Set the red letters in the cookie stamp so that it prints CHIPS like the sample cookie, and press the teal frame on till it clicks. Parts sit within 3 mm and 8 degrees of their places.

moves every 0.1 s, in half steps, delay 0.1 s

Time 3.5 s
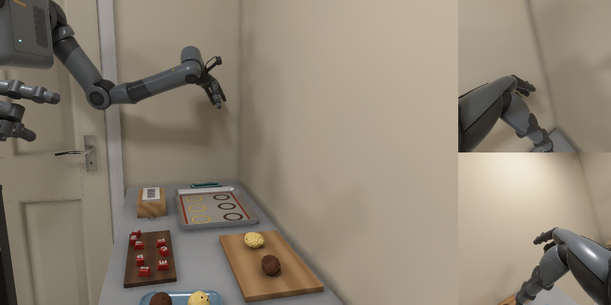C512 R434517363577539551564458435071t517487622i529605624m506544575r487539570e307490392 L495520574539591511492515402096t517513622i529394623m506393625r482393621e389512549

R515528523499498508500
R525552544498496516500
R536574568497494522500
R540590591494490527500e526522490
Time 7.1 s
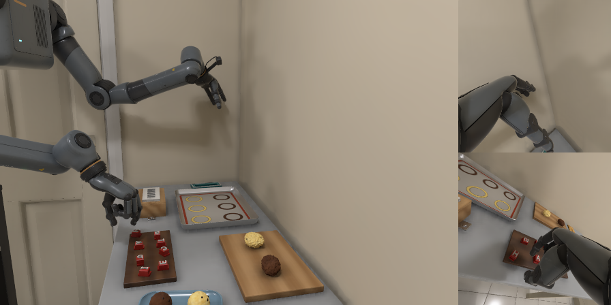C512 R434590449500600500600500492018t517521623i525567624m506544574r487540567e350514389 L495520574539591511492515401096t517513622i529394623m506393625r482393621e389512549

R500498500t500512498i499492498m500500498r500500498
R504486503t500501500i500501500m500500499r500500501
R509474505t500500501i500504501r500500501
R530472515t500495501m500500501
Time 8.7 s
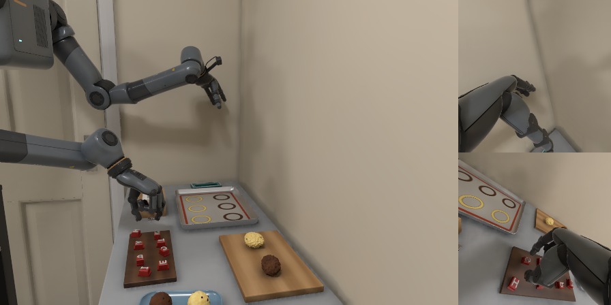C512 R448590456500600500600500492018t517522623i526570625m506544575r487540567e362518396 L495520574539591511492515401096t517513622i529394623m506393625r482393621e389512549

R525522496498502500500
R523522495
R514524498
R504530499
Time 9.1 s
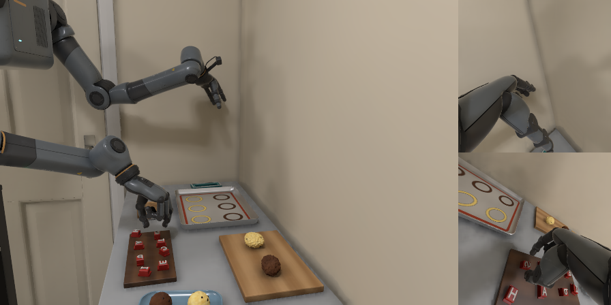C512 R453594455500600500600500490018t517522623i526570625m506544575r487540567e366519398 L495520574539591511492515402096t517513622i529394623m506393625r482393621e389512549

R500526500
R498520500
hold
R500504500
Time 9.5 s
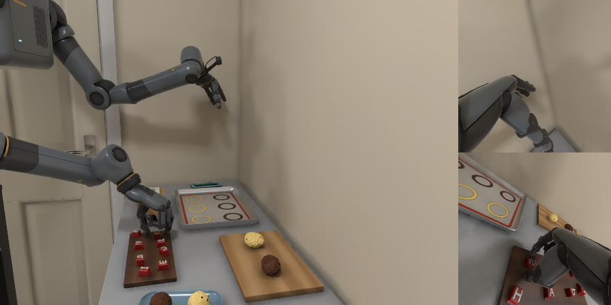C512 R453600455500600499600500490018t517522623i526570625m506544575r487540567e367520401 L495520574539591511492515402096t517513622i529394623m506393625r482393621e389512549

hold
hold
R500502500
hold
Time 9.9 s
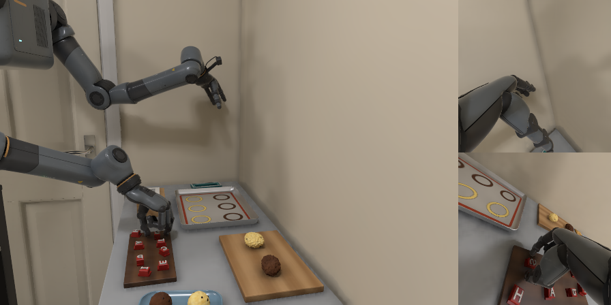C512 R453600455500600500600500490018t517522623i526570625m506544575r487540567e367520401 L495520574539591511492515401096t517513622i529394623m506393625r482393621e389512549

R500502500
hold
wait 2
R500502500
R498504500
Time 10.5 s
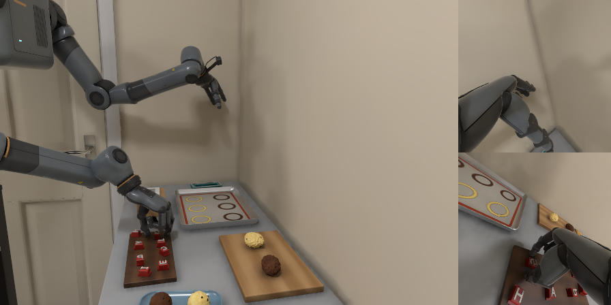C512 R453601455500600500600500490018t517522623i526570625m506544575r487540567e367520401 L495520574539591511492515401096t517513622i529394623m506393625r482393621e389512549

hold
R500502500
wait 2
R503498496t500503500i500497500
R505496495t500505500i500495500
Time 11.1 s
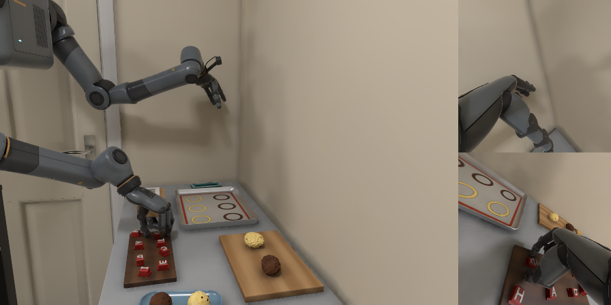C512 R453601455500600500600500490018t517522623i526570625m506544575r487540567e367520401 L494520574539591511492515402096t517513622i529394623m506393625r482393621e389512549

R505496497i500495500
Rt500504500i500495500
Rt500504500i500495500
Ri500495500
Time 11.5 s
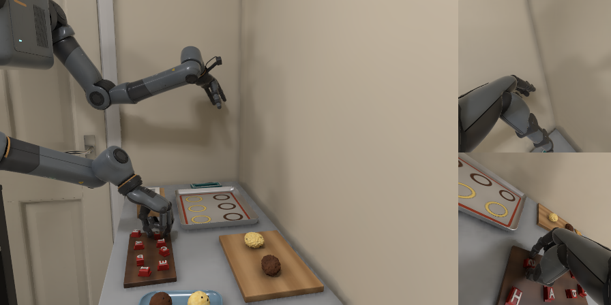C512 R454601455500600500600500490011t517527623i525565625m506544575r487540567e367520401 L495520574539591511492515402096t517513622i529394623m506393625r482393621e389512549

Rt500504500i500495500
Rt500504500i500494500
Rt500504500i500494500
R500496500t500502499i500496498
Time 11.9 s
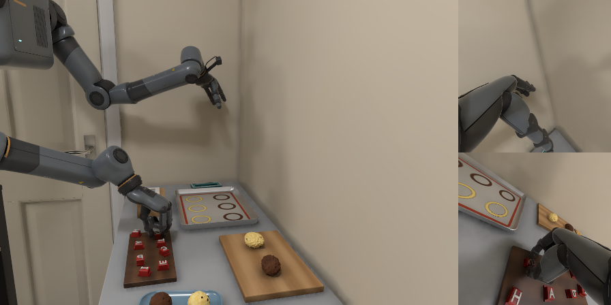C512 R454601455500600500600500490005t517530624i525560625m506544575r487540567e367520401 L495520574539591511492515401096t517513622i529394623m506393625r482393621e389512549

R498482502t501506498i500494497m500500497r500500497
R497464508500498498500e498494486
R493442521501488494500t501508498i499493498m500500497r500500497e498492475
R488428537500476490500m500500497r500500497
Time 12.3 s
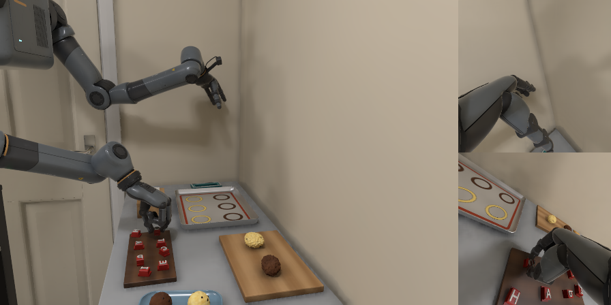C512 R454597455501600500600499491004t517531623i525558625m506544573r487540564e367520399 L495520574539591511492515401096t517513622i529394623m506393625r482393621e389512549

R484432550500464484500m500500497r500500497
R480442562501456478500
R477456567504454476500m500500497r500500497
R479466570505452479500
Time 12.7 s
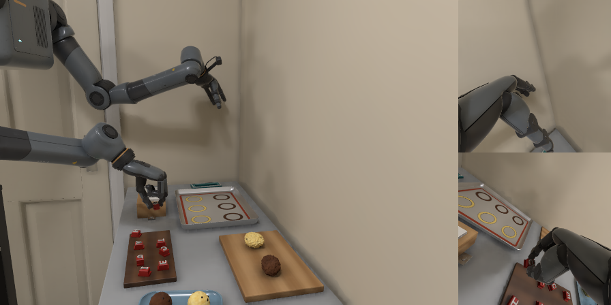C512 R451582466513599502598487516003t516531623i524558625m506544569r487540561e365517393 L495520574539591511492515401096t517513622i529394623m506393625r482393621e389512549

R479472570503450482500e529486480
R481476572500448486500t502507499m500500498r500501499
R482482576495448491500
R482486578493448495500
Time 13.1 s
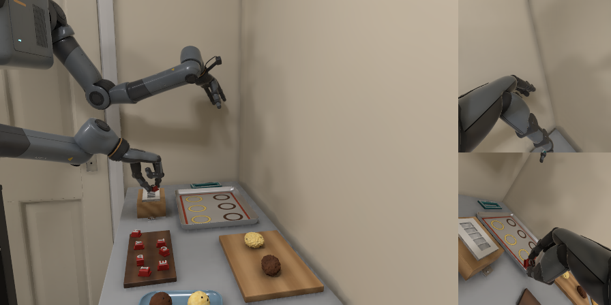C512 R447575482525596511582473551003t516531623i524558625m506544567r487541559e371515389 L494520574539591511492515402096t517513622i529394623m506393625r482393621e389512549

R481490580486450496500
R481494580480452497500
R482498578474456500500
R482502578469458501500e616466563
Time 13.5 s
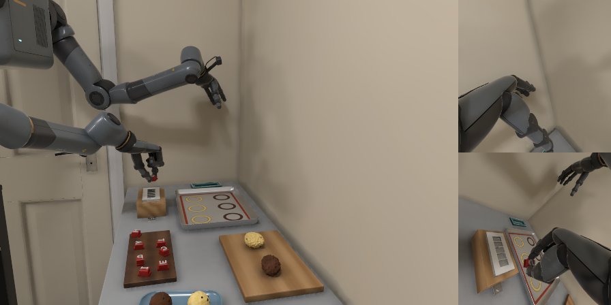C512 R442573500525596510556478580003t516531624i524558625m506544566r487541558e389512393 L495520574539591511492516402096t517513622i529394623m506393625r482393621e389512549

R482506578465460503500e609464582
R482512578463462502500e588468597
R480522574469466501500e561474599
R484528564478472501500
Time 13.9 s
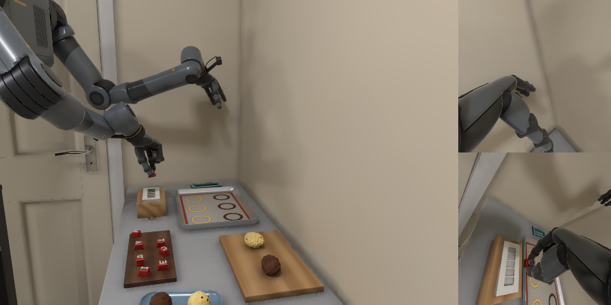C512 R438574514524597494531498595003t516531624i524558625m506544566r487541558e411505410 L495520574539591511492516402096t517513622i529394623m506393625r482393621e389512549

R490528541488482500500
R493526519
R497520506
R498514500
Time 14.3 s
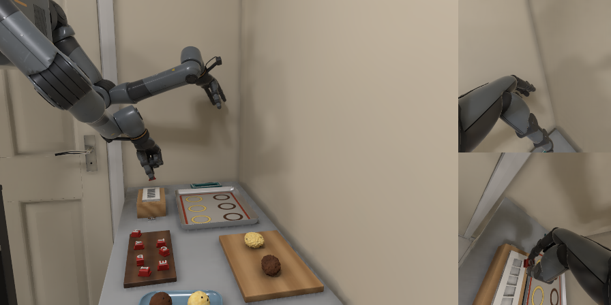C512 R436581526526595484514512598003t516531624i524558625m506544566r487541558e415503424 L495520574539591511492515401096t517513622i529394623m506393625r482393621e389512549

R500508500
hold
hold
R500500500
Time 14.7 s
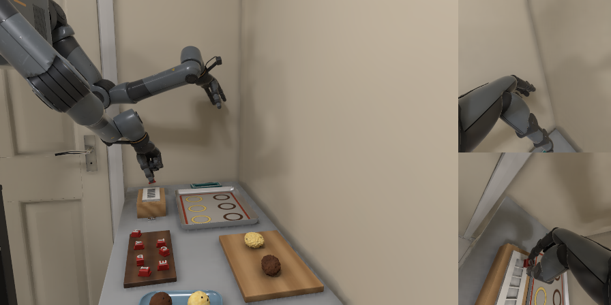C512 R435583526525596485514512598003t516531624i524558625m506544566r487541558e414504425 L495520574539591511492515402096t517513622i529394623m506393625r482393621e389512549

hold
hold
hold
R496510497502504500500
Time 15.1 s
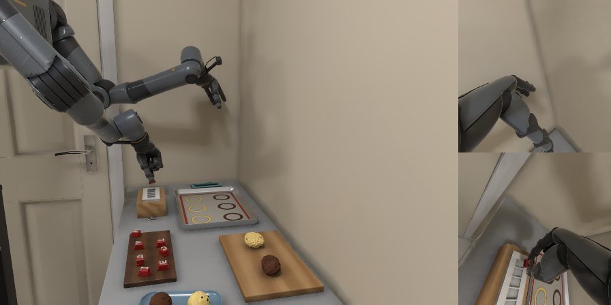C512 R435583526525596485514512598003t516531624i524558625m506544566r487541558e414504425 L495520574539591511492515402096t517513622i529394623m506393625r482393621e389512549

R494522497504506499500
R494522497502504498500
R496516497t503507498r500501499
R498514500
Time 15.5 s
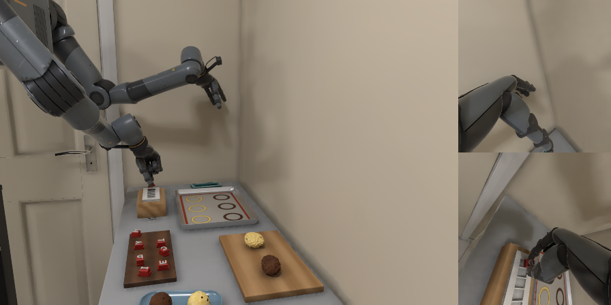C512 R435587525525596486517510598003t516531624i524558625m506544566r487541558e411506425 L495520574539591511492515401096t517513622i529394623m506393625r482393621e389512549

R500510500
R498506500
R494502501502500500500
R494500499507500505500
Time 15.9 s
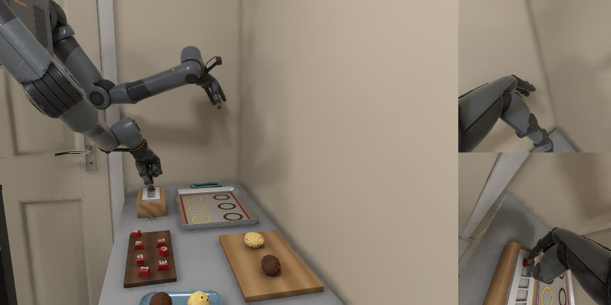C512 R435589525526596486517510598003t517531624i524558625m506544566r487542558e410507426 L495520574539591511492515401096t517513622i529394623m506393625r482393621e389512549

R498502498513498510500
R503504496518496515500
R505504495519496519500
R507502495512498524500
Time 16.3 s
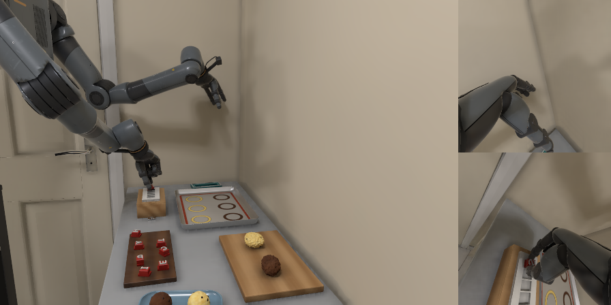C512 R434589526521598493516504599003t517531623i524558625m506544566r487542558e410507422 L495520574539591511492515401096t517513622i529394623m506393625r482393621e389512549

R508502499502498527500
R506502501498498524500
R506500501497500518500
R502500500496502510500
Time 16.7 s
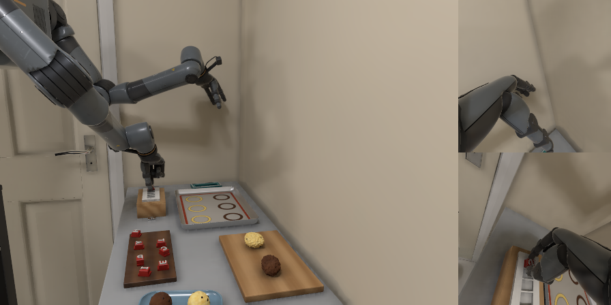C512 R435590525501600499513500599003t517531623i524558625m506544566r487542558e417501423 L495520574539591511492515402096t517513622i529394623m506393625r482393621e389512549

R500500500
hold
hold
Rt501505499i499494498
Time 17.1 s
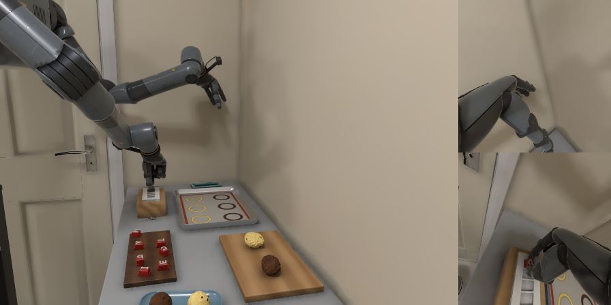C512 R435590525496600498514503599003t517531623i525558625m506544566r487542558e419499425 L495520574539591511492515402096t517513622i529394623m506393625r482393621e389512549

Rt500502500i500498500
Rt500499500i500501500
Rt500499500i500502500
Rt500498500i500502500
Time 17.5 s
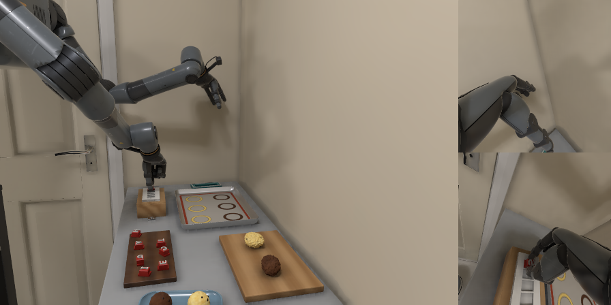C512 R435590525496600498514503599004t517530624i525558625m506544566r487542558e419499425 L495520574539591511492515401096t517513622i529394623m506393625r482393621e389512549

Rt500498500i500503500
Rt501495500i501508500m500500501r500499501
Rt500492500i501513500m500500505r500499505
Rt500495500i501513499m500500506r500498506
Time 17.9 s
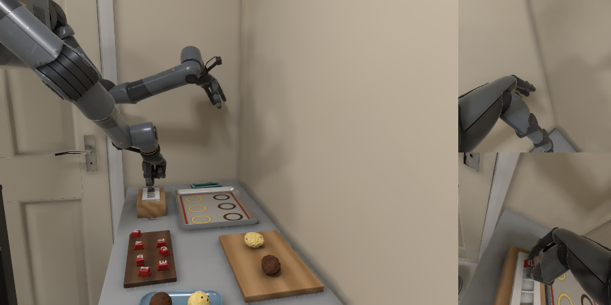C512 R435590525496600498514503599009t517528624i525562625m506544566r487542558e419499425 L495520574539591511492515402096t517513622i529394623m506393625r482393621e389512549

Ri501510499m500500506r500499506
Ri500503500m500500505r500499504
Ri500498501r500500503
R500496500i499496501e508492499
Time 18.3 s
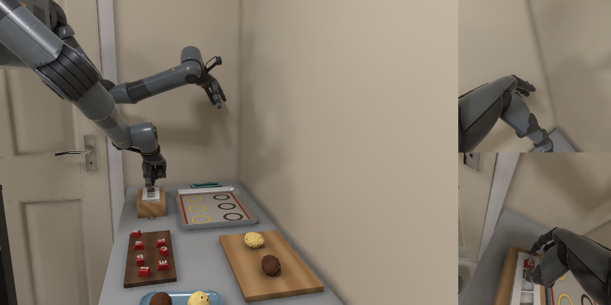C512 R435590525496600498514503599020t517522624i526575624m506544573r487540565e419499425 L495520574539591511492515401096t517513622i529394623m506393625r482393621e389512549

R501482492e514486488
R503468480502500500500i500498500e513482468
R506460450505498497500e507482432
R509458416509498491500e494484396
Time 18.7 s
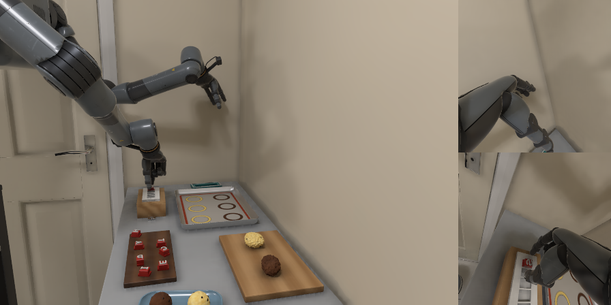C512 R435586523497600498514502599019t517522624i526571625m506544575r487540566e421496421 L495520574539591511492515401096t517513622i529394623m506393625r482393621e389512549

R511468390519498481500
R511480376525496471500
R508490370523496467500
R510496372519496469500
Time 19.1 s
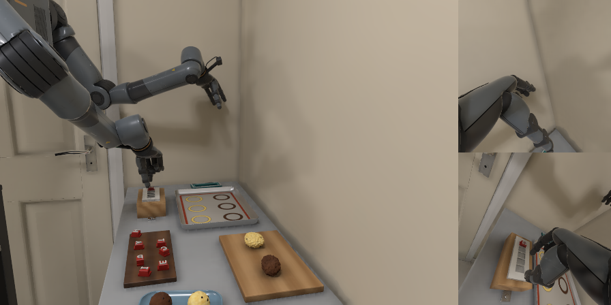C512 R439579502511599511511488599018t517522624i526571625m506544575r487540566e413496394 L495520574539591511492515401096t517513622i529394623m506393625r482393621e389512549

R512504374508496475500
R515506377497496483500
R519510379489498492500
R519514381486498502500
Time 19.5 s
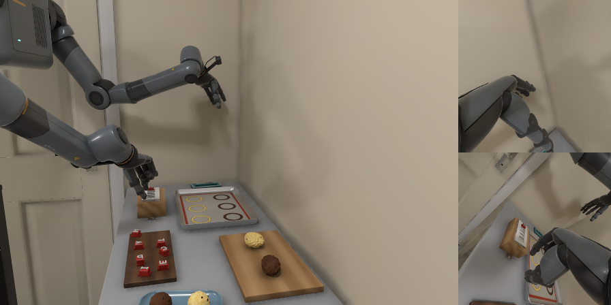C512 R442578474528594518505479598018t517522624i526571625m506544575r487540566e396492373 L494520574539591511492515402096t517513622i529394623m506393625r482393621e389512549

R519516381482496513500
R521518382480496525500
R524524382481498533500
R526530383485498534500
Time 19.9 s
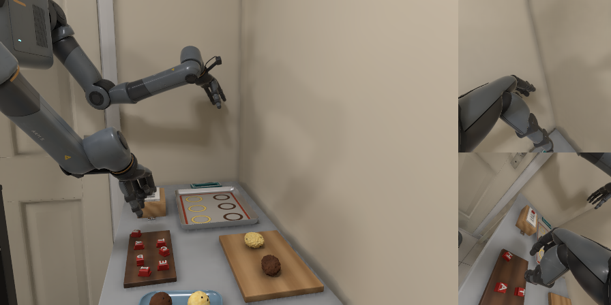C512 R445582448520598507504492600018t517522624i526571625m506544575r487540566e404474368 L494520574539591511492516402096t517513622i529394623m506393625r482393621e389512549

R525534395492498525500
R518536414496498515500
R507536442
R502530472500500502500
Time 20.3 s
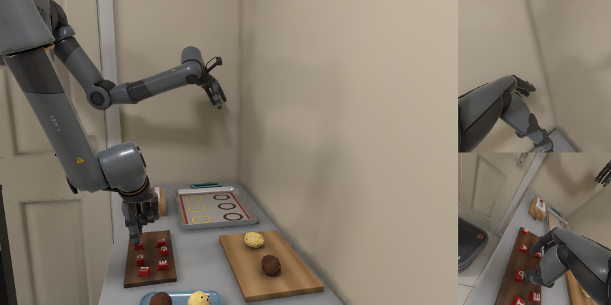C512 R450589425501600500503500600018t517522624i526571625m506544575r487540566e416465375 L495520574539591511492515401096t517513622i529394623m506393625r482393621e389512549

R497522491
R500510500
R502504502
hold
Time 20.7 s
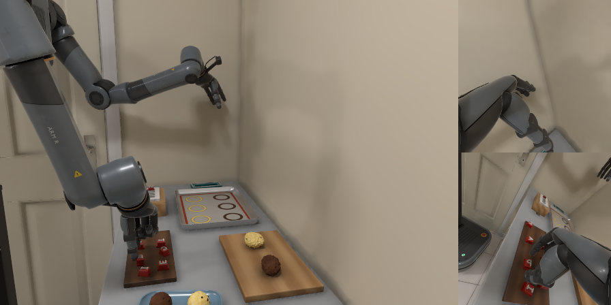C512 R450594421500600500503500600018t517522624i526571625m506544575r487540566e416469376 L494520574539591511492515402096t517513622i529394623m506393625r482393621e389512549

hold
hold
hold
R502504512
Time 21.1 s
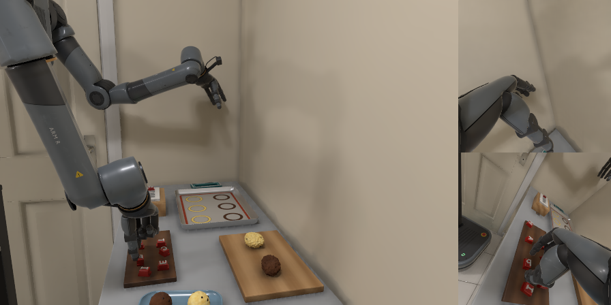C512 R450594421500600500503500600018t517522624i526571625m506544575r487540566e416469376 L495520574539591511492515402096t517513622i529394623m506393625r482393621e389512549

R506512523500498502500
R505522517
R503528507
R500526500
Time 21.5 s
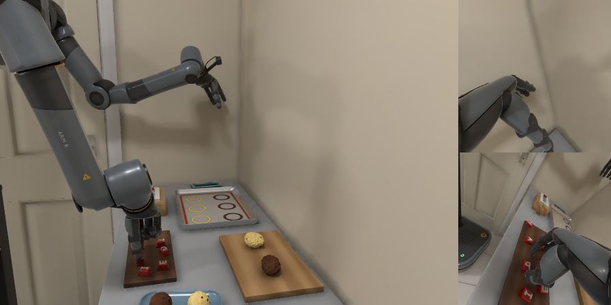C512 R451597424500600500502500600018t517522624i526571625m506544575r487540566e418472379 L495520574539591511492515401096t517513622i529394623m506393625r482393621e389512549

R498518498
R498510500
hold
hold
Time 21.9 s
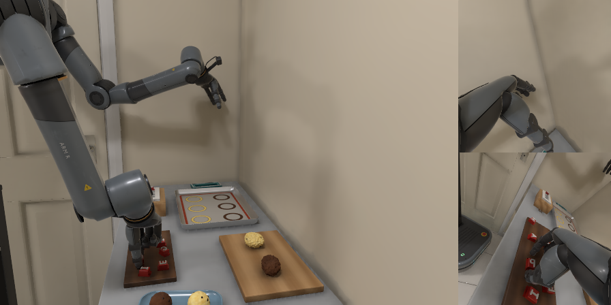C512 R451601424499600500502500600018t517522624i526571625m506544575r487540566e418476381 L495520574539591511492515402096t517513622i529394623m506393625r482393621e389512549

hold
Re487508490
Re476518484
Re472520484
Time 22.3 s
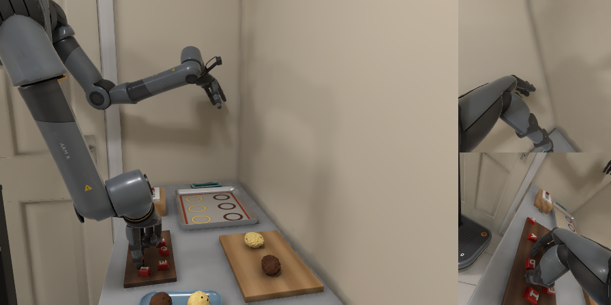C512 R451601424500600500502500600018t517522624i526571625m506544575r487540566e417476380 L495520574539591511492515401096t517513622i529394623m506393625r482393621e389512549

Re472522485
Re474522488
Re472522487
Re469524489
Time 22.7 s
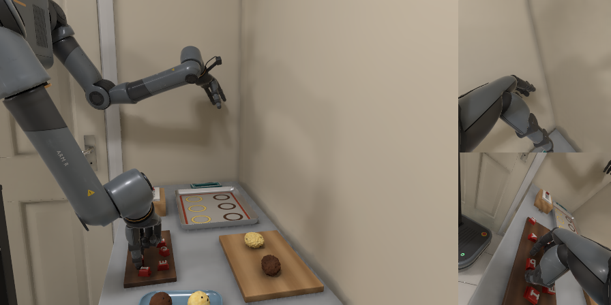C512 R451602424500600500502500600018t517522624i526571625m506544575r487540566e411481377 L494520574539591511492515402096t517513622i529394623m506393625r482393621e389512549

Re473524494
Re470526495
Re470526495
Re470526497
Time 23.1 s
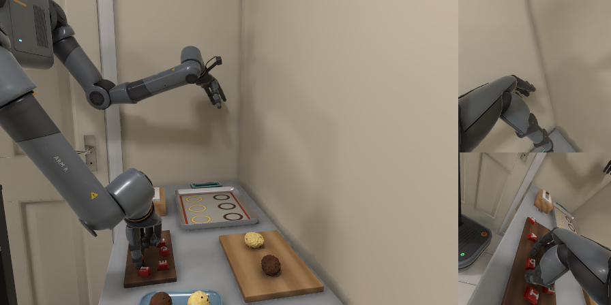C512 R451602424500600500502500600018t517522624i526571625m506544575r487540566e404487375 L495520574539591511492515401096t517513622i529394623m506393625r482393621e389512549

Re470526499
R500500500e469528503
Re471528506
Re471528506
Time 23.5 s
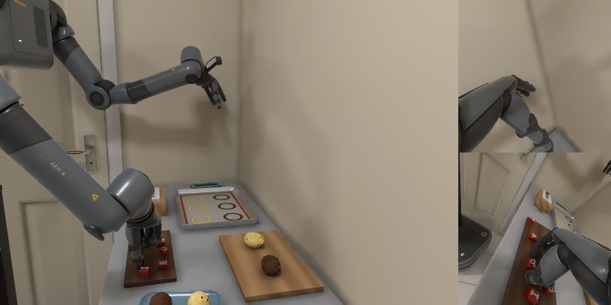C512 R451602424500600500502500600018t517522624i526571625m506544575r487540566e398493375 L495520574539591511492515401096t517513622i529394623m506393625r482393621e389512549

Rt500501500i500498500e470530510
R500498500t500505500i499494500e477520506
R500496500e490506500
Rt500505500i499494500e498498498
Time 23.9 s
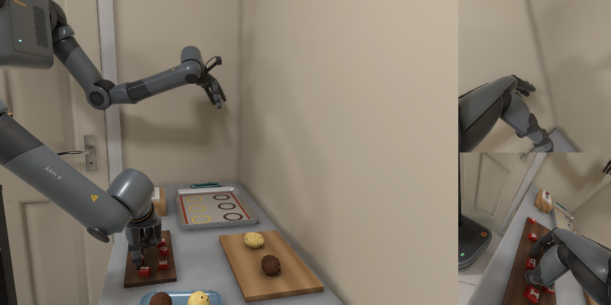C512 R451601424500600500502500600016t517524624i525569625m506544575r487540566e392498377 L495520574539591511492515401096t517513622i529394623m506393625r482393621e389512549

Rt500505500i499493500
R500498500t500505500i499493500
Rt500505500i499493500
Rt501503499i500496498
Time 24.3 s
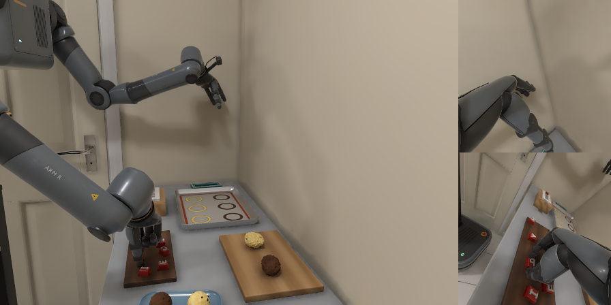C512 R451601424500600500502500600007t517529624i525561626m506544575r487540566e392498376 L495520574539591511492515402096t517513622i529394623m506393625r482393621e389512549

R500500502t501507498i499492497m500500498r500500498
Rm500500497r500500497
Rt501509498i499492498
R500488502m500500497r500500497
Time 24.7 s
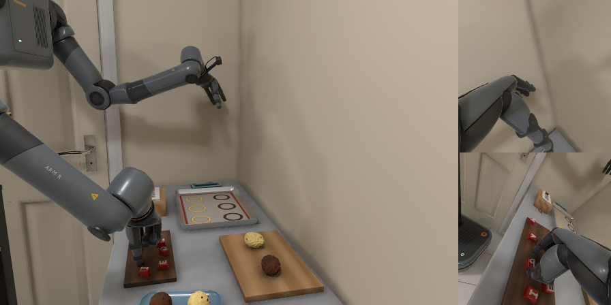C512 R451601424500600500502500600006t516530624i525560625m506544573r487540565e392498376 L495520574539591511492515402096t517513622i529394623m506393625r482393621e389512549

R499468506
R495446521501508496500t502508498i499491497m500500497r500500497
R491428545504522490500
R486428567508534485500m500500497r500500497
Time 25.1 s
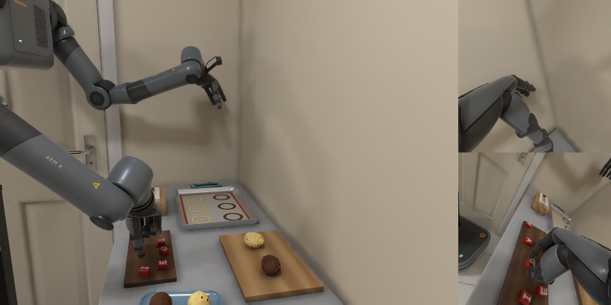C512 R451594426501600500505500600005t516530624i525560626m506544570r487540562e391494372 L495520574539591511492515402096t517513622i529394623m506393625r482393621e389512549

R479440582512542478500
R480454588516546474500m500500497r500501498
R482464590522546475500
R483472595525546482500e523494506
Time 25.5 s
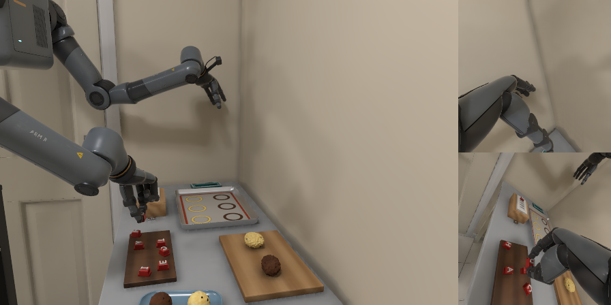C512 R448581443517598506534489593005t516530624i525560625m506544567r487541559e384488365 L494520574539591511492515402096t517513622i529394623m506393625r482393621e389512549

R483478593526546488500e533510519
R486486591527548498500e513540532
R483490595525550506500
R483492595522548514500
